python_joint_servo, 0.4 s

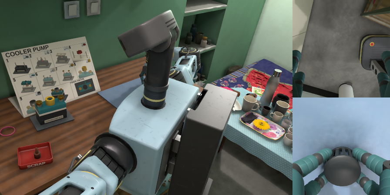R joints 53 90 -69 63 -83 76 -5, 347 -675 28, 0 0 -100, -92 40 0, 28, tips 19 -20 130, 19 24 131, -19 24 130, -19 -22 130. L joints 30 119 -27 112 -64 87 -83, 337 470 221, 0 0 -100, 0 -100 0, 112, tips 19 66 131, 19 -66 131, -19 -66 131, -19 66 131. Torso joints 639. Base. Camera -160 576 811, 32 -78 -55, -89 -44 11
right.servo_j([0.930, 1.569, -1.206, 1.095, -1.446, 1.322, -0.080])
right.gripper.move(0.028)
right.move_thumb(0.019, -0.020, 0.130)
right.move_index(0.019, 0.024, 0.131)
right.move_middle(-0.019, 0.024, 0.130)
right.move_ring(-0.019, -0.022, 0.130)
left.servo_j([0.528, 2.075, -0.465, 1.946, -1.125, 1.521, -1.452])
left.gripper.move(0.112)
left.move_thumb(0.019, 0.066, 0.131)
left.move_index(0.019, -0.066, 0.131)
left.move_middle(-0.019, -0.066, 0.131)
left.move_ring(-0.019, 0.066, 0.131)
torso.move(0.639)
base.move(0.000, 0.000, 0.000)

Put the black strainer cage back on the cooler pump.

right.servo_j([1.001, 1.626, -1.106, 1.194, -1.508, 1.481, -0.017])
right.gripper.move(0.013)
right.move_thumb(0.018, -0.004, 0.124)
right.move_index(0.019, -0.002, 0.121)
right.move_middle(-0.019, -0.001, 0.121)
right.move_ring(-0.019, 0.001, 0.121)
